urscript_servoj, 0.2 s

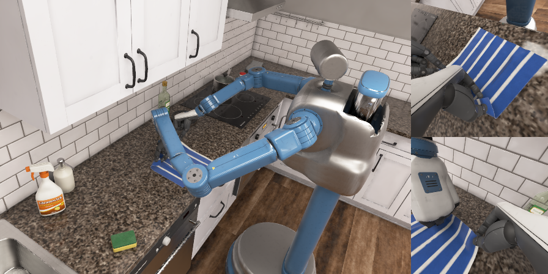R joints 78 22 -95 99 39 -57 89, 749 135 976, 0 30 -95, 98 17 6, 0, tips 21 57 177, 24 74 179, 9 64 89, -14 61 80, -31 59 72. L joints 51 44 -49 92 72 -95 -73, 732 336 944, 20 40 -90, 28 85 44, 7, tips 21 -46 177, 22 -87 178, 9 -62 105, -14 -57 94, -30 -55 85. Torso joints 462. Camera -61 1424 2037, 36 -74 -56, -86 -50 11
servoj([1.3665, 0.3784, -1.6654, 1.7363, 0.6799, -0.9984, 1.5554]) # right
rq_move(255) # right
set_thumb([0.021, 0.057, 0.177]) # right
set_index([0.024, 0.074, 0.179]) # right
set_middle([0.009, 0.064, 0.089]) # right
set_ring([-0.014, 0.061, 0.080]) # right
set_little([-0.031, 0.059, 0.072]) # right
servoj([0.8941, 0.7601, -0.8512, 1.5996, 1.2572, -1.6576, -1.2817]) # left
rq_move(241) # left
set_thumb([0.021, -0.046, 0.177]) # left
set_index([0.022, -0.087, 0.178]) # left
set_middle([0.009, -0.062, 0.105]) # left
set_ring([-0.014, -0.057, 0.094]) # left
set_little([-0.030, -0.055, 0.085]) # left
set_torso([0.462])

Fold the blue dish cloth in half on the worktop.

set_thumb([0.026, 0.098, 0.158]) # right
set_index([0.032, 0.033, 0.157]) # right
set_ring([-0.015, 0.060, 0.080]) # right
set_little([-0.030, 0.059, 0.073]) # right
servoj([0.8933, 0.7574, -0.8523, 1.6026, 1.2559, -1.6575, -1.2775]) # left
rq_move(253) # left
set_thumb([0.021, -0.051, 0.177]) # left
set_index([0.022, -0.082, 0.178]) # left
set_little([-0.029, -0.055, 0.085]) # left
